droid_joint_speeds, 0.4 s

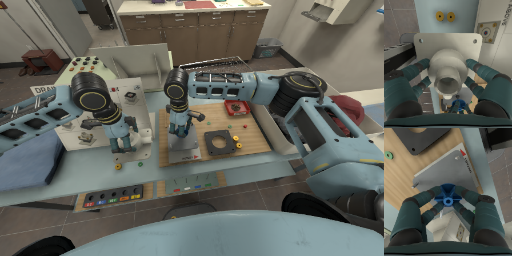R joints 87 20 -90 97 88 -89 -73, 434 -15 135, -2 1 -100, -86 50 2, 21, tips 18 -19 130, 19 19 131, -19 19 131, -19 -17 130. L joints 80 55 -76 124 88 -97 -112, 390 178 171, 0 0 -100, 100 0 0, 60, tips 19 38 125, 19 -38 126, -19 -38 123, -19 38 123. Torso joints 710. Base. Head -9 54. Camera 126 -10 580, 57 -9 -82, -15 -99 0

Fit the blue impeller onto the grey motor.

[-0.01, 0.00, 0.00, 0.00, -0.01, 0.01, 0.00, 0.95, 0.000, 0.000, 0.000, 0.000, 0.000, 0.000, -0.003, -0.002, -0.002, 0.000, 0.000, 0.000, 0.00, 0.00, 0.00, 0.00, 0.00, 0.00, 0.00, 0.60, 0.000, 0.000, 0.000, 0.000, 0.000, 0.000, 0.000, 0.000, 0.000, 0.000, 0.000, 0.000, 0.000, 0.000, 0.000, 0.000, 0.00, 0.00]
